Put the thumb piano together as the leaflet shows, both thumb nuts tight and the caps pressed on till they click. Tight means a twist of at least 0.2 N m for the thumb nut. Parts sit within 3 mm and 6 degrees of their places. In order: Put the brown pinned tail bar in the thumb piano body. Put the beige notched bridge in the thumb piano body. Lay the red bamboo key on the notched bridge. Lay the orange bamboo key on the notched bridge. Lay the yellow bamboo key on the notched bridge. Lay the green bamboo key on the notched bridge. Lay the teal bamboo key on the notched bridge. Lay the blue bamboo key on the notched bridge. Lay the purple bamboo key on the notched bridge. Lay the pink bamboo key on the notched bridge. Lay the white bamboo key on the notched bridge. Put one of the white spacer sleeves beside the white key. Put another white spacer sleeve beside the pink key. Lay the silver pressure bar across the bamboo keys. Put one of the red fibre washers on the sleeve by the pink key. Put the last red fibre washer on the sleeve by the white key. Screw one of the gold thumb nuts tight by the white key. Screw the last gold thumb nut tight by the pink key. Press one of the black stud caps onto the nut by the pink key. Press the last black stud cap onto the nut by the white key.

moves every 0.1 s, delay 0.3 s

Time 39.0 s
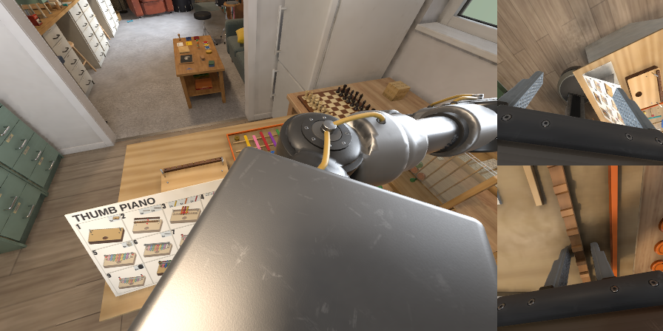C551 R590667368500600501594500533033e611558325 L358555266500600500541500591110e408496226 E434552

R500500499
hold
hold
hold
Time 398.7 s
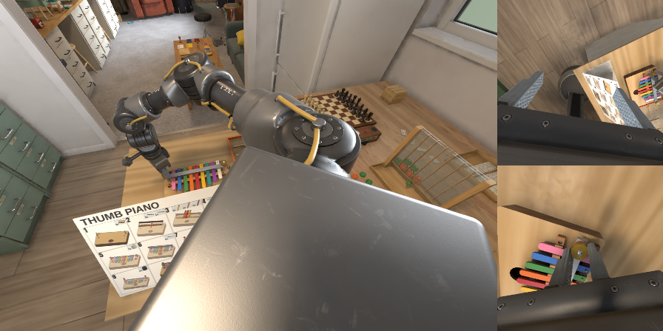C551 R414656364500600501430499571024e468559372 L358554266500600500541500591110e408496227 E434552

R500502500500519500500
R500502500500520500500
R500502500500520500500
R500502500500519500500
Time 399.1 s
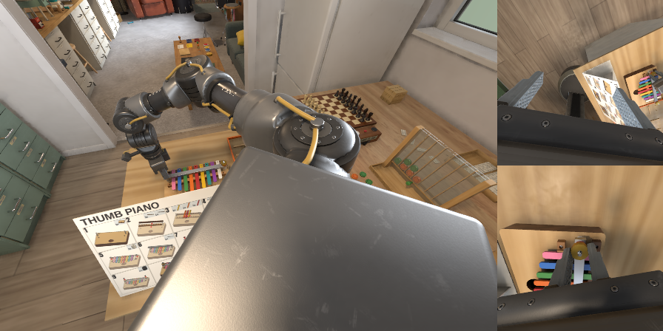C551 R414656364500600501452500588024e468561372 L358554266500600500541500591110e408496227 E434552

R500502500500519500500
R500501500500519501500
R500501500500520501500
R500501500500520500500
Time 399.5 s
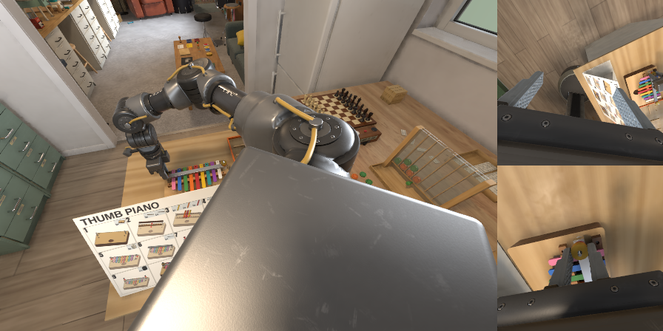C551 R414656364500600500477500597024e469562372 L358554266500600500541500591110e408496227 E434552

R500501500500520500500
R500501500500520500500
R500501500500519500500
R500501500500519500500
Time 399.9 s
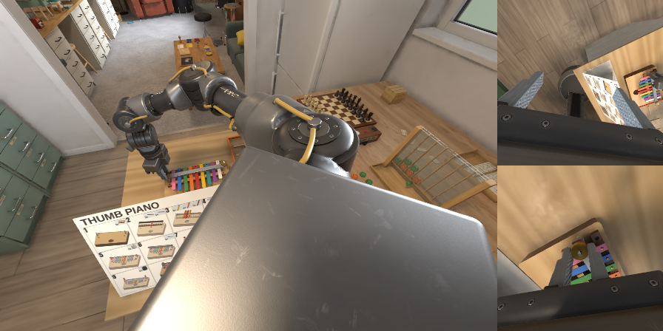C551 R414656364500600501505499600024e469564372 L358554266500600500541500591110e408496227 E434552

R500501500500519500500
R500501500500520500500e499497500
R500501500500520500500e499494500
R500501500500519500500e500497500
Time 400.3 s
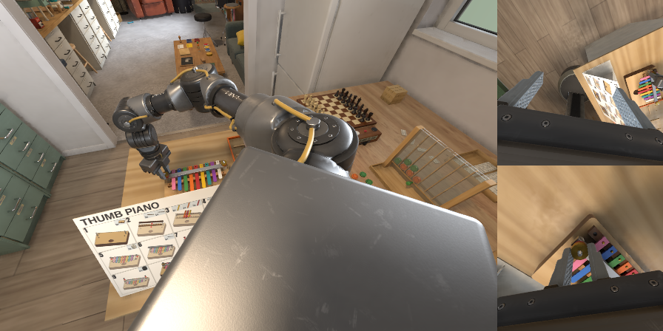C551 R414656364500600500532499595024e470565372 L358554266500600500541500591110e408496227 E434552

R500501500500519500500e501501500
R500501500500519500500
R500501501500520500500
R500501501500520500500e500500499
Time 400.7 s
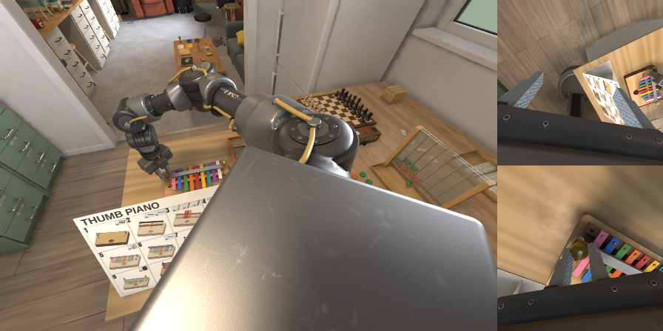C551 R414656364500600501557499582024e469564372 L358554266500600500541500591110e408496227 E434552

R500501501500519500500e500496500
R500501501500519500500e500498500
R500501501500520500500e501502500
R500501501500520500500e501503500
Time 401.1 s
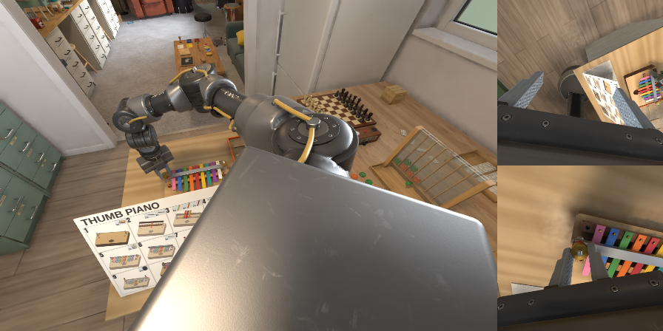C551 R414657363500600500578500563024e469566371 L358554266500600500541500591110e408497227 E434552

R500501501501519501500
R500501501501518501500
R500501501500512500500
hold
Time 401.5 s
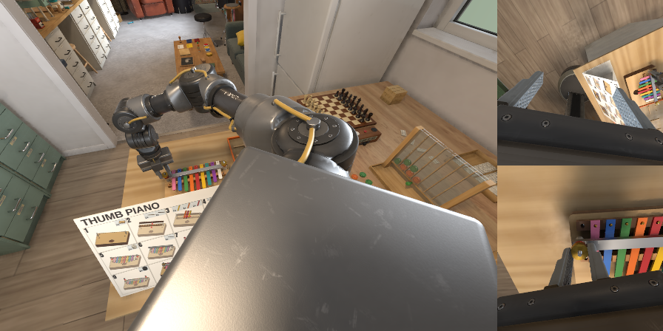C551 R414656363500600500592500539024e469565371 L358554266500600500541500591110e408496227 E434552

hold
R500501501500507500500e500497500
R500501501500515500500e499495500
R500501501500519500500e500497500
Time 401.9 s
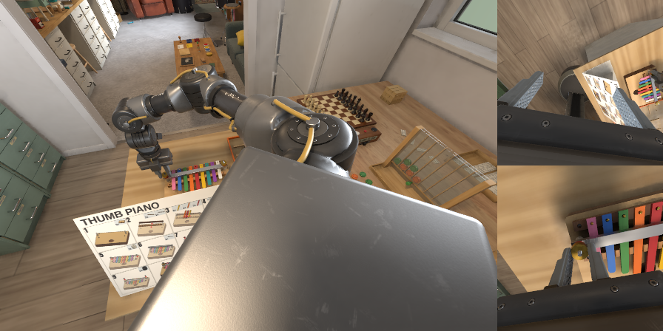C551 R414656363500600501597500526024e469566371 L358554266500600500541500591110e408496227 E434552

R500501501500520500500
R500501501500519500500
R500501501500519500500
R500501501500519500500e500499500
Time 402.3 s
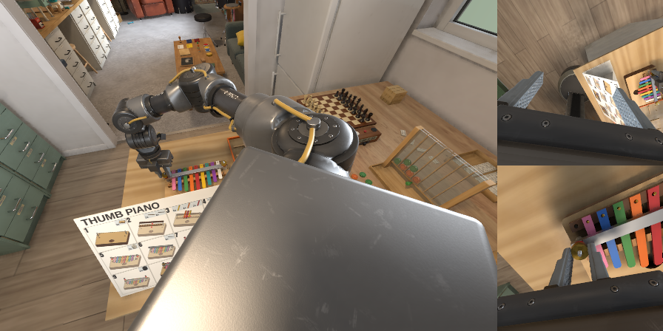C551 R414657363500600500600500505024e469565371 L358554266500600500541500591110e408497227 E434552

R500501501500519500500e499496500
R500501501500519500500e500498500
R500501501500519500500e501501500
R500501501500520500500
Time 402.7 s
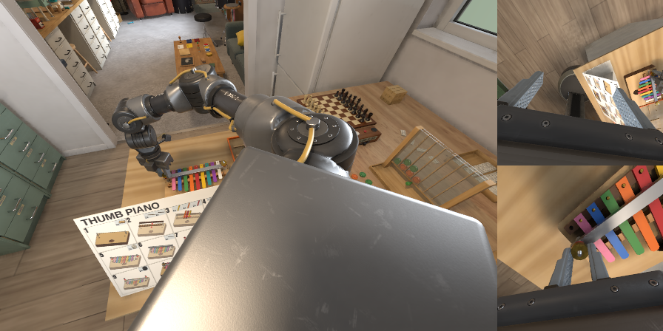C551 R414657363500600500597500478024e469566371 L358554266500600500541500591110e408497227 E434552

R500501501500520500500
R501501501500519500500e501500500
R501501501500519500500e500496501
R501501501500519500500e500497501
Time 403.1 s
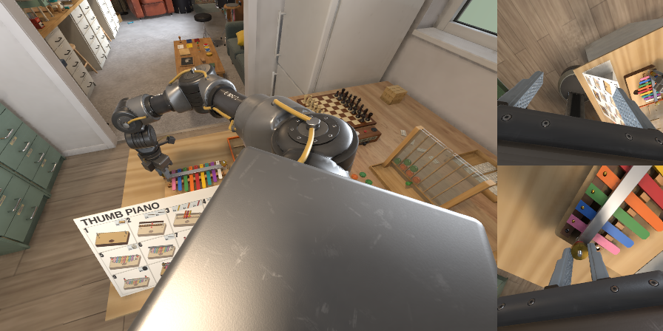C551 R414657363500600500587500451024e469566371 L358554266500600500541500591110e408497227 E434552

R500501501500519500500
R500501501500519500500
R500501501500519500500
R501501501500519500500e501500500
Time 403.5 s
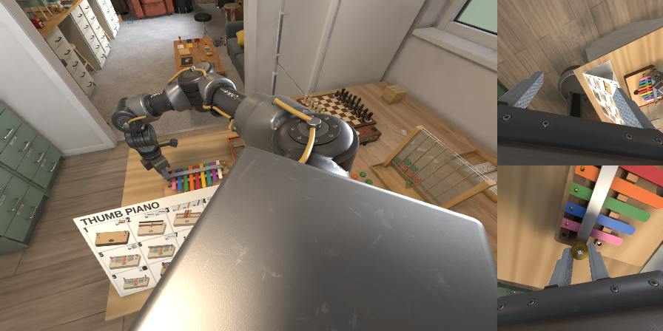C551 R414656364500600500571500429024e469565371 L358554266500600500541500591110e408497227 E434552

R501501501500519500500e500496500
R501501501500519500500e500498500
R501501501500519500500e501502501
R501501501500519500500e501503501
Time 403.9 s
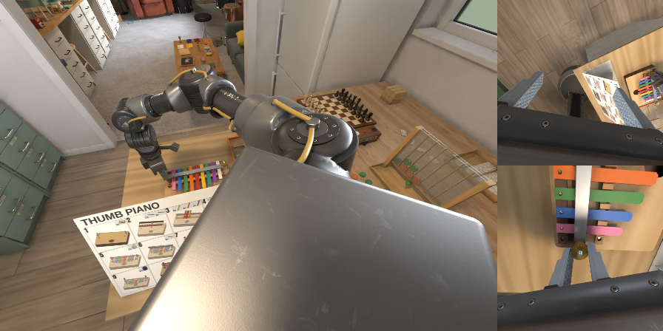C551 R414657364500600500549500413024e469566371 L358554266500600500541500591110e408497227 E434552

R501501501500520500500e501503500
R501501501500519500500e501500500
R501501501500519500500e500497500
R501501501500519500500e500498500
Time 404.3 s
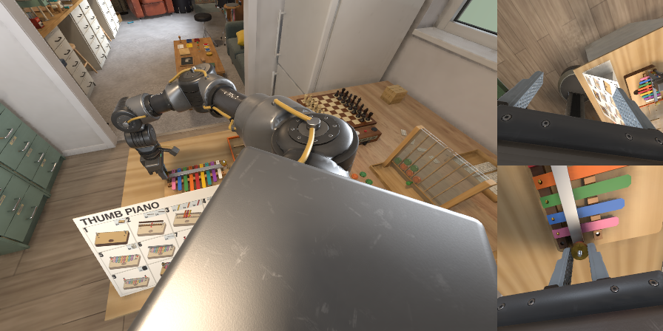C551 R414656364500600500523500403024e469565371 L358554266500600500541500591110e408497227 E434552

R501501501500519500500
R501501501500519500500
R501501501500519500500
R501501501500519500500e501499501
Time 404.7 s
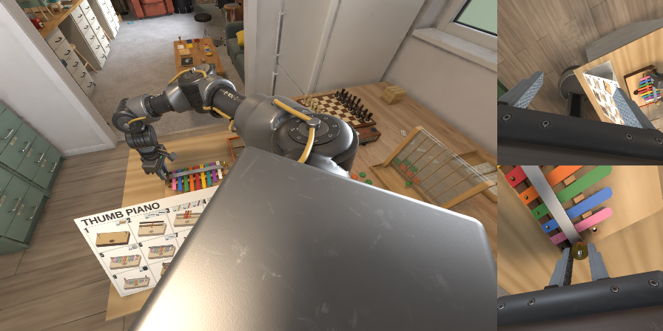C551 R414657364500600500495500400024e469565371 L358555266500600500541500591110e408497227 E434552

R501501501500519500500e500496501
R501501501500519500500e501498501
R501501501500519500500e502501500
R501501500500519500500
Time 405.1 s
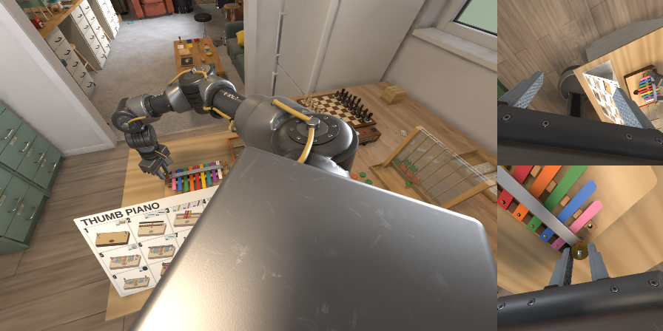C551 R414656364500600500468500405024e469566371 L358554266500600500541500591110e408496227 E434552

R501501500500519501500
R501501500500519501500
R501501500500519500500
R501501500500519500500
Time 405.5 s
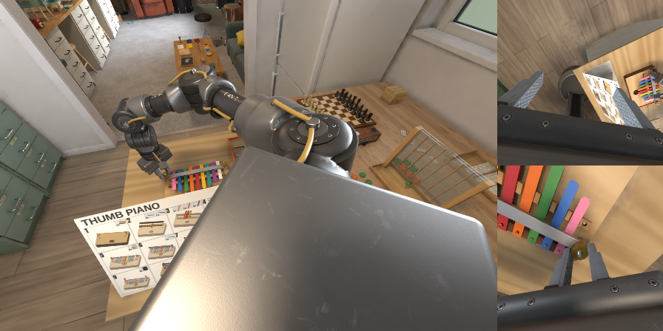C551 R414657364500600501443501418024e469566371 L358555266500600500541500591110e408497227 E434552

R501501500500518500500
R501501500500512500500
hold
hold
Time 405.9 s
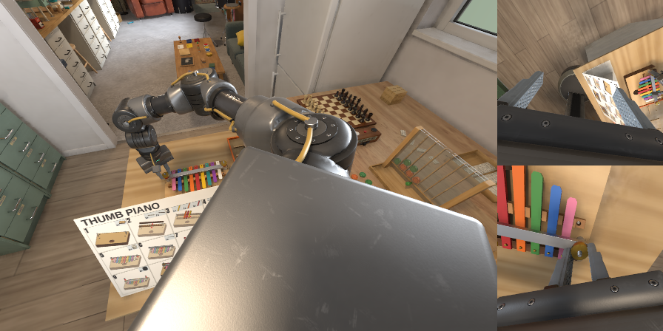C551 R414657364500600501423500436024e470568371 L358555266500600500541500591110e408497227 E434552

R501501500499500500515
R501501500499500500513
hold
hold
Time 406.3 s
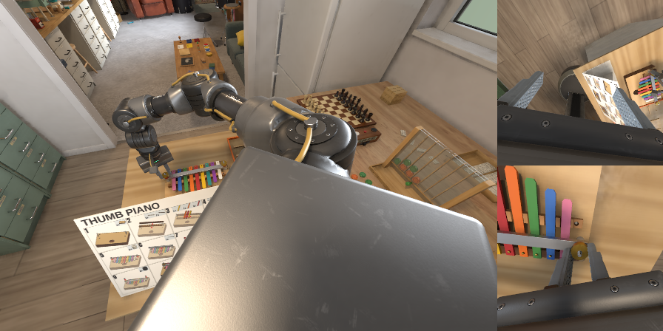C551 R414657364500600501418500442024e470568371 L358555266500600500541500591110e408497227 E434552

hold
R499499499
R499498499500498500500
R499499499501493500500
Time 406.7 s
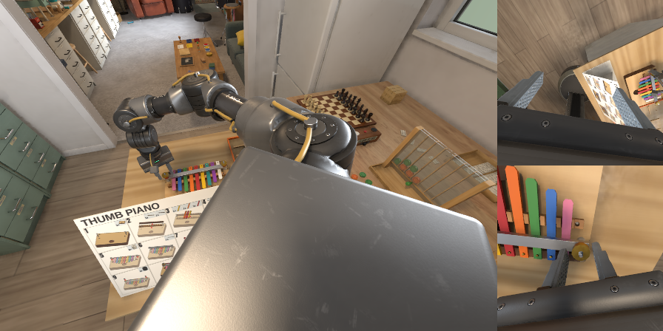C551 R414657364500600500418500442037e470569371 L358555266500600500541500591110e408497227 E434552

R500500500501484500500
R500500500500468500500
R500499500500454500500e498489502
R500499500500446500500e497487501
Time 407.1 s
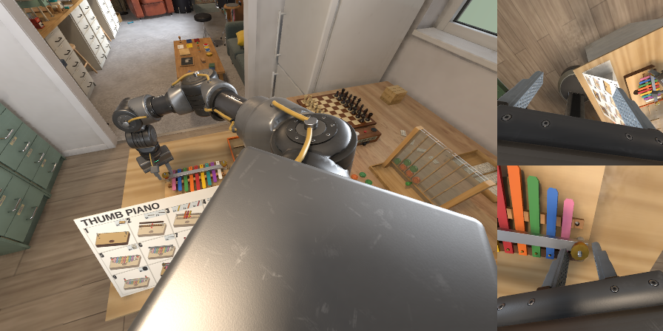C551 R414657364500600501423500437037e470568371 L358555266500600500541500591110e408497227 E434552

R500499500500444499500e497488500
R500499500500444499500e496490499
R501500499500444500500e496491500
R500499500500444500500e497489500
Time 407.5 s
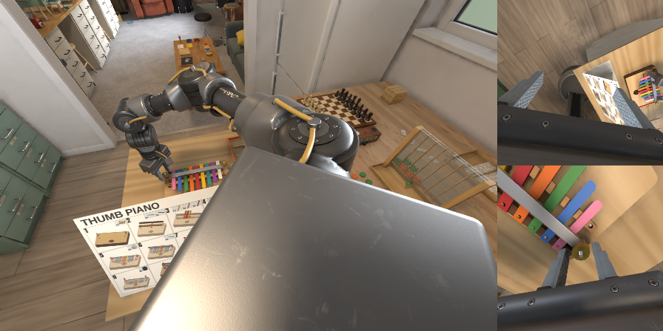C551 R414657364500600501478500402037e469565371 L358554266500600500541500591110e408497227 E434552

R501501500500445500500e495490499
R500500500500444500500
R500499500500445500500
R500500499500444500500
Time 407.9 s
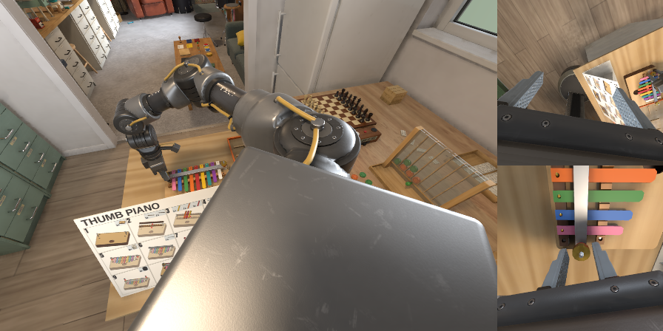C551 R414657364500600500556500417037e468560371 L358554266500600500541500591110e408496227 E434552

R500500500500444500500
R500499500500445500500
R500499500501444500500e493486497
R500499500501444500500e493487497
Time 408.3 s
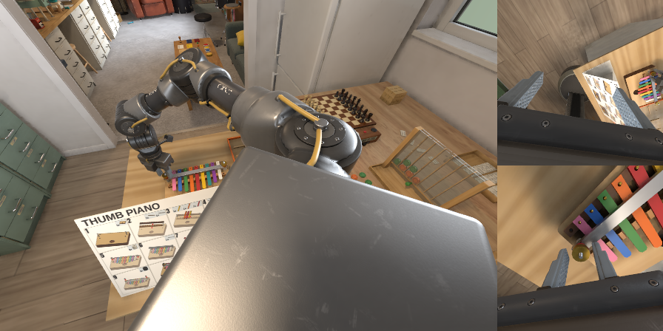C551 R414657364500600500596500473037e466557371 L358555266500600500541500591110e407497227 E434552

R501500500500444499500e497494497
R501500499500445499500e500499499
R500500500500444500500e500499500
R500500500500444500500e501502501
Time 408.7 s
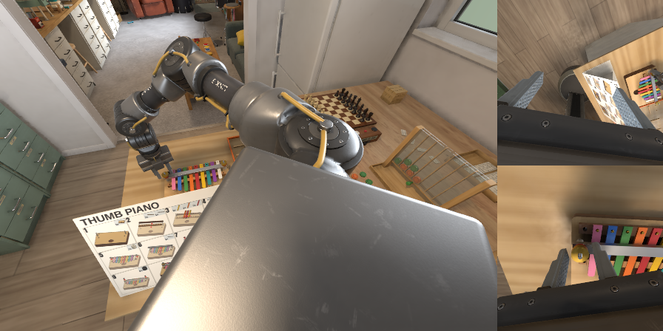C551 R414656364500600501586500552037e464551369 L358554266500600500541500591110e408497227 E434552

R500500500500444500500
R500500500500445500500e499499500
R499500500500444500500e500501500
R500500500500445500500e501502501
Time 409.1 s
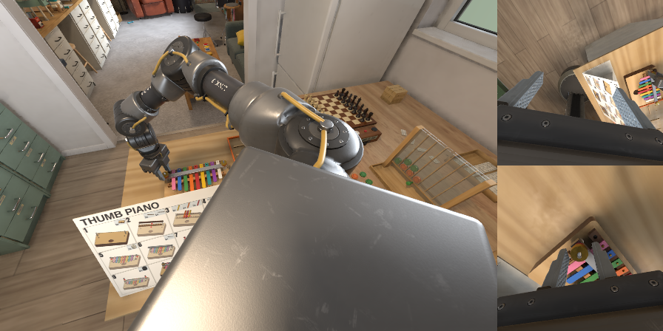C551 R414656364500600501512499599037e464551369 L358554266500600500541500591110e408497227 E434552

R500500500500445500500e500500500
R500499500500445499500e500501499
R500500500500447499500e499501499
R500500500500460500500 Le500499499
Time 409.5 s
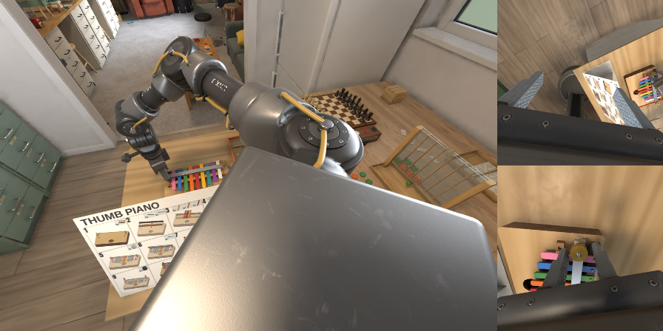C551 R414657364500600501437499578037e464551369 L358554266500600500541500591110e408497227 E434552

R500499500500476500500
R500499500500489500500
R500500499500496500500
hold
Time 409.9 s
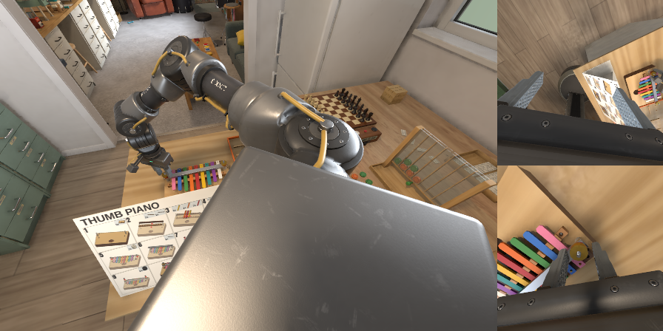C551 R414657364500600501403500523037e463551369 L358554266500600500541500591110e408497227 E434552

hold
R501500500
R502500499500500500496
hold
R500500499500500500496
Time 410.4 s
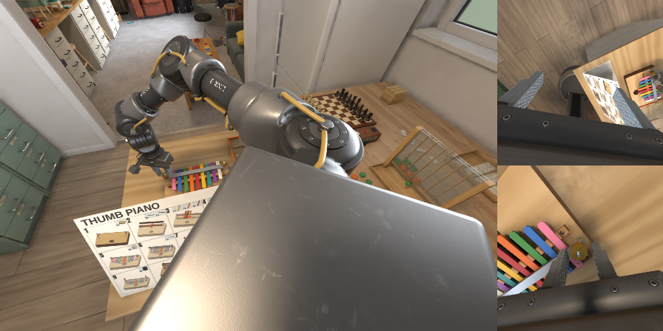C551 R414657364500600501401500517037e463550368 L358555266500600500541500591110e408497227 E434552

R500500499500500500496
hold
R500500500500500500496
R500499500500500500496
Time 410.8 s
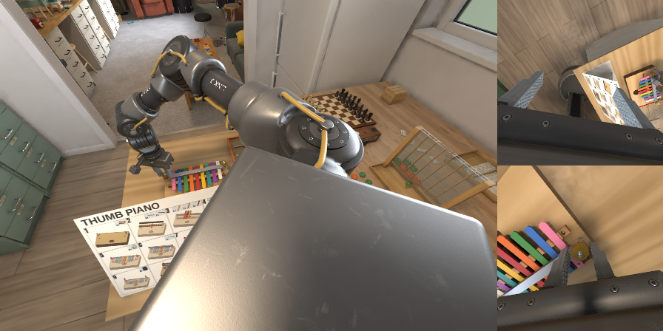C551 R414657364500600501401500516033e463550369 L358554266500600500541500591110e408497227 E434552

hold
R500500500500500500496
R500500500500500500496
hold
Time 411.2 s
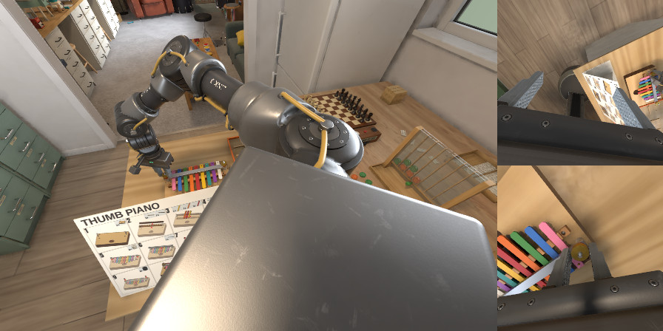C551 R414657364500600500401500516025e463550369 L358554266500600500541500591110e408497227 E434552

R500500500500500500496
R500500500500500500505
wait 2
R501500500500508500500
R501500500500516500500
R501500500500519500500
R501500500500519500500
R501500499500519500500
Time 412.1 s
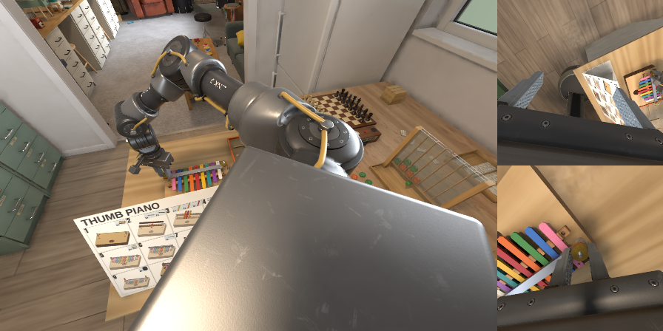C551 R414657364500600500402500520024e463550369 L358555266500600500541500591110e408497227 E434552

R501500499500519500500
R501500499500520500500
R501500499500520500500
R501500499500519500500
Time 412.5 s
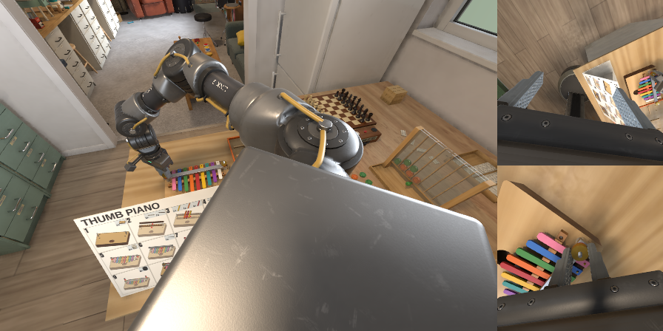C551 R414657364500600500410500543024e464552369 L358555266500600500541500591110e408497227 E434552

R501500499500519500500
R501500499500519500500
R501500499500519500500
R501500499500519500500
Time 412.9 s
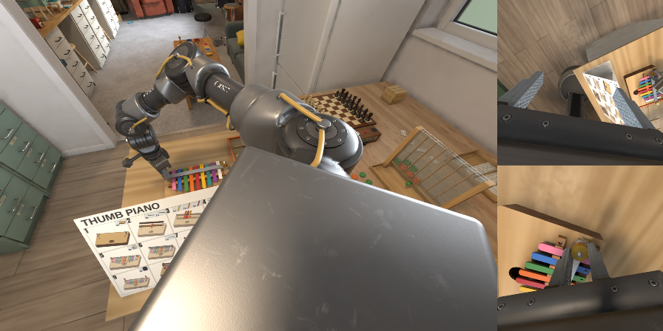C551 R414657364500600500426500567024e465554370 L358555266500600500541500591110e408497227 E434552

R501500500500519500500
R501499499500519500500
R501499499500519500500
R501499499500519500500
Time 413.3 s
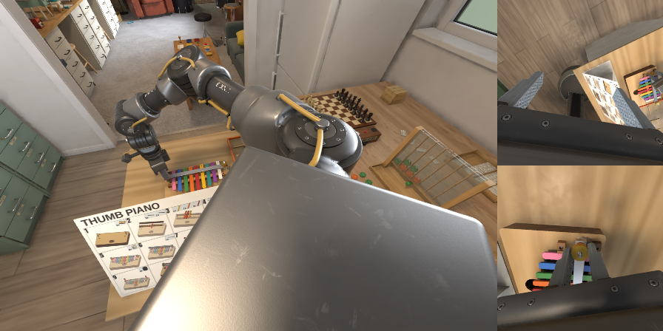C551 R414657364500600500450500586024e466555370 L358555266500600500541500591110e408497227 E434552

R501499499500519500500
R501499499500519500500
R501499499500519500500
R501499499500520500500
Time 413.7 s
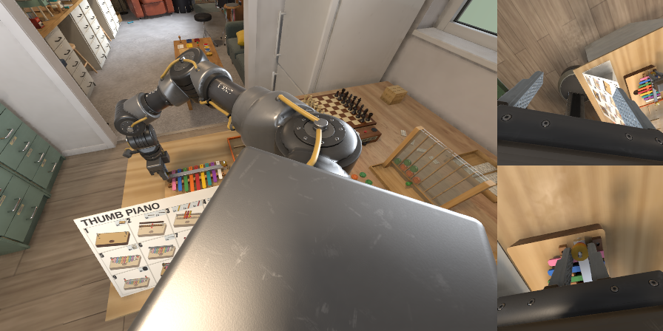C551 R414657363500600500475500597024e467557371 L358555266500600500541500591110e408497227 E434552

R501500499500519500500
R501500499500519500500
R501500499500519500500
R501500499500519500500
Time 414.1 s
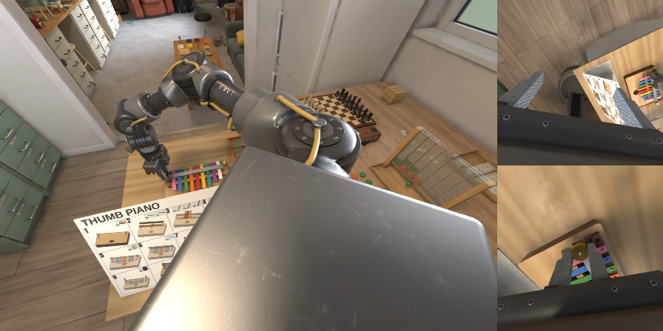C551 R414657363500600500503500600024e467559371 L358555266500600500541500591110e408497227 E434552

R501499499500519500500
R501499499500519500500
R501499499500519500500
R501499499500519500500
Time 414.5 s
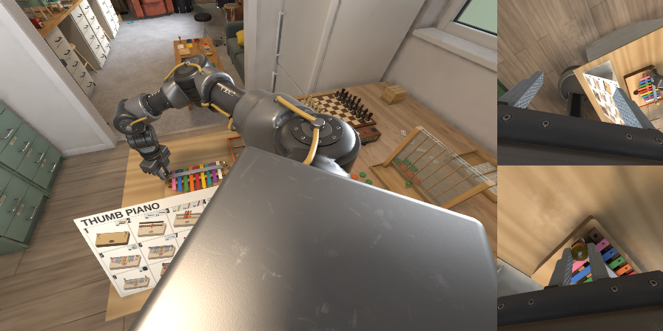C551 R414657363500600500530500595024e468561371 L358555266500600500541500591110e408497227 E434552

R501499499500519500500
R501499499500519500500
R501499499500519500500
R501499499500519500500
